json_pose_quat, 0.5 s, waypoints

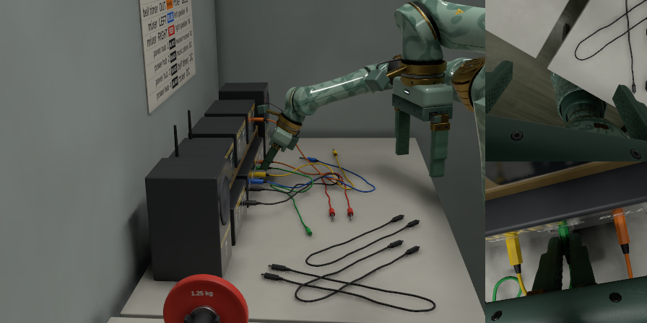R 524 -602 50, 47 -17 -87, -33 -94 0, 10. L 468 214 303, 0 0 -100, 0 -100 0, 110. Base. Camera 934 1149 622, -18 -94 -30, -98 21 -4
{"right": {"position": [0.524, -0.602, 0.050], "rotation": [0.044, 0.952, -0.164, 0.254], "gripper": 0.010}, "left": {"position": [0.468, 0.214, 0.303], "rotation": [0.002, 1.000, -0.001, 0.001], "gripper": 0.110}, "base": [0.000, 0.000, 0.000]}

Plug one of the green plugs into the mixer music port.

{"right": {"position": [0.526, -0.602, 0.049], "rotation": [0.045, 0.949, -0.168, 0.263], "gripper": 0.030}, "left": {"position": [0.471, 0.213, 0.302], "rotation": [0.001, 1.000, -0.001, -0.001]}, "base": [0.001, 0.000, 0.002]}
